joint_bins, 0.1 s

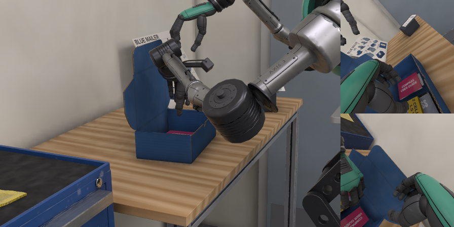R joints 49 27 -30 113 40 -86 16, 524 -72 289, 21 8 -98, 85 49 22, 28, tips 15 25 125, 21 69 125, 4 69 125, -13 69 122, -27 71 109. L joints 43 35 -43 99 80 -63 -42, 485 32 139, 13 -21 -97, -18 96 -23, 44, tips 15 -13 125, 21 -73 126, 4 -73 126, -13 -74 122, -27 -74 109. Torso joints 349. Base. Camera -140 1225 484, 47 -84 -26, -88 -48 -3

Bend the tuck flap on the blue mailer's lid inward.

140 114 119 114 111 125 143 75 128 128 128 128 128 128 128 128 128 128 128 128 128 128 128 123 133 134 129 137 129 122 105 128 128 128 128 129 128 128 128 128 128 128 128 128 128 128 128 128 128 128
